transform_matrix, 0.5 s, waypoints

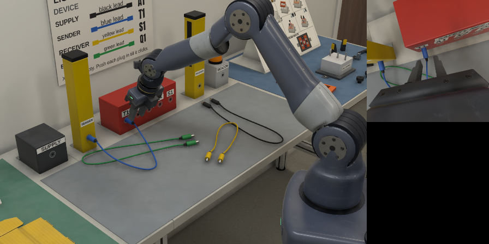R 662 -217 880, 39 -22 -89, -49 -87 0, 31. Base. Camera 147 1142 1660, 23 -84 -49, -97 -25 -1
matrix: 0.780 -0.487 0.393 0.662 -0.434 -0.873 -0.221 -0.217 0.451 0.002 -0.892 0.880; gripper: 0.031
base: 0.000 0.000 0.000

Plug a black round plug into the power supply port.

matrix: 0.762 -0.519 0.388 0.543 -0.463 -0.855 -0.233 -0.346 0.453 -0.003 -0.892 0.889
